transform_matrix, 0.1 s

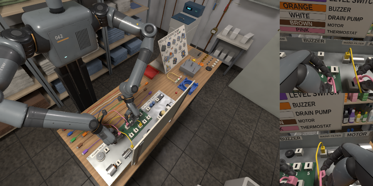R 553 -111 77, 5 60 -80, 93 -31 -18, 0, tips 11 35 123, 24 58 125, 6 45 64, -13 42 57. L 544 -18 74, 5 -60 -80, -93 -31 18, 1, tips 13 -34 123, 24 -58 125, 6 -45 64, -14 -43 57. Base. Camera 791 -278 858, -36 49 -79, 75 66 8
right matrix: 0.353 0.934 0.049 0.553 0.735 -0.310 0.603 -0.111 0.579 -0.177 -0.796 0.077; gripper: 0.000; thumb: 0.011 0.035 0.123; index: 0.024 0.058 0.125; middle: 0.006 0.045 0.064; ring: -0.013 0.042 0.057
left matrix: 0.352 -0.935 0.048 0.544 -0.737 -0.309 -0.601 -0.018 0.577 0.176 -0.798 0.074; gripper: 0.001; thumb: 0.013 -0.034 0.123; index: 0.024 -0.058 0.125; middle: 0.006 -0.045 0.064; ring: -0.014 -0.043 0.057
base: 0.000 0.000 0.000

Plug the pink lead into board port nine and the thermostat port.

right matrix: 0.467 0.882 0.059 0.553 0.689 -0.405 0.601 -0.109 0.554 -0.240 -0.797 0.073; thumb: 0.019 0.057 0.115; index: 0.023 0.036 0.115
left matrix: 0.430 -0.902 0.050 0.545 -0.709 -0.371 -0.600 -0.019 0.559 0.222 -0.798 0.072; gripper: 0.000; thumb: 0.019 -0.053 0.116; index: 0.022 -0.038 0.116; ring: -0.013 -0.043 0.057
